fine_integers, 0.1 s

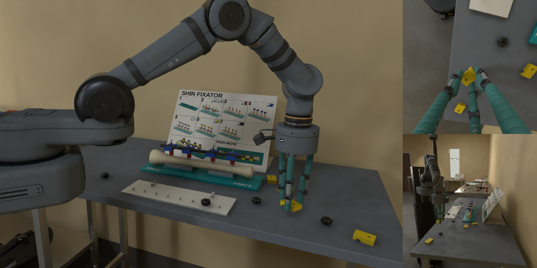R 632 -139 912, 1 0 -100, -11 99 0, 35. Base. Camera 109 -679 1273, 43 87 -26, 90 -44 2
63236,-13929,91233,-1684,31302,0,3537,0,0,0

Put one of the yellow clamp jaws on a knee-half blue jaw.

62029,-10275,94433,-4554,31102,32,2742,-4,-1,-3
